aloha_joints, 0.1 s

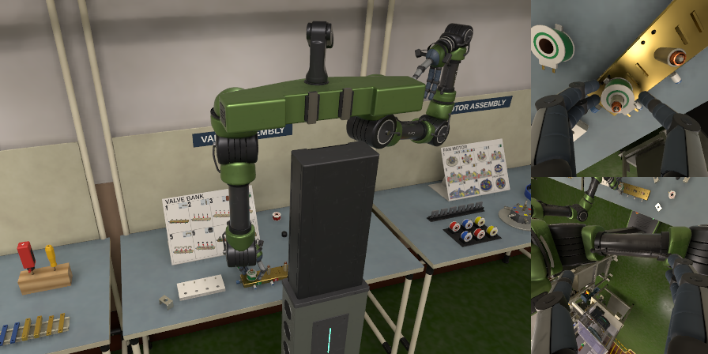R joints 69 68 109 2 111 -2, 164 -449 1665, -18 50 -85, 36 -77 -53, 126, tips 0 -75 146, 12 74 147, -12 74 147. L joints -12 -9 85 30 -101 51, 325 117 864, 2 2 -100, -77 -64 -3, 54, tips 0 36 145, 12 -36 146, -12 -35 147. Torso joints 843. Base. Camera -1059 483 2111, 84 -26 -48, -30 -95 0
[-0.207, -0.164, 1.491, 0.518, -1.755, 0.886, 0.43, 0.000, 0.036, 0.145, 0.012, -0.036, 0.146, -0.012, -0.035, 0.147, 1.208, 1.184, 1.906, 0.043, 1.940, -0.038, 1.00, 0.000, -0.075, 0.146, 0.012, 0.074, 0.147, -0.012, 0.074, 0.147, 0.843, 0.000, 0.000, 0.000]

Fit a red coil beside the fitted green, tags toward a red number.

[-0.208, -0.178, 1.549, 0.523, -1.791, 0.909, 0.43, 0.000, 0.036, 0.145, 0.012, -0.036, 0.146, -0.012, -0.035, 0.147, 1.209, 1.184, 1.906, 0.043, 1.940, -0.038, 1.00, 0.000, -0.075, 0.146, 0.012, 0.074, 0.147, -0.012, 0.074, 0.147, 0.843, 0.000, 0.000, 0.000]
